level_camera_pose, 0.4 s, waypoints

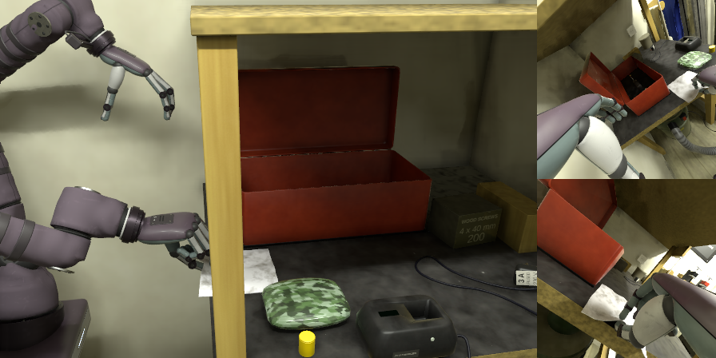R -120 470 718, 50 86 8, 85 -50 14, 0, tips 15 33 140, 15 52 141, 7 35 80, -9 32 70, -22 32 63. L -296 239 961, 0 100 0, -99 0 -16, 114, tips 15 24 137, 21 -109 141, 4 -109 141, -13 -110 136, -28 -111 118. Camera 493, 0 38 92, 100 0 0
R470618429550586508585450514000t500500500i500500500m500500500r500500500l500500500 L426560490500600500401500484114t500500500i500500500m500500500r500500500l500500500

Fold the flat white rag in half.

R469618429t500508499i500492500l500499500
